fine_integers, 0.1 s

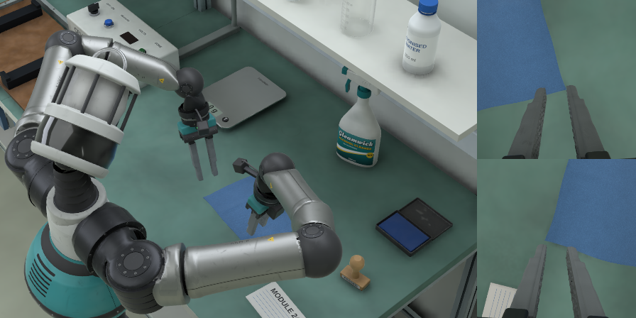R 378 -49 84, -1 27 -96, 100 8 2, 25. L 391 150 84, -7 -31 -95, -96 27 -2, 25. Camera -339 -921 1412, 43 56 -71, 78 -63 -2
37765,-4880,8368,-19871,-21671,-2886,2468,39060,14982,8411,17357,-23037,3036,2538

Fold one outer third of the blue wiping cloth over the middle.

37258,-3474,5861,-21527,-19834,-3145,2468,38649,14114,5998,18785,-21537,3365,2538
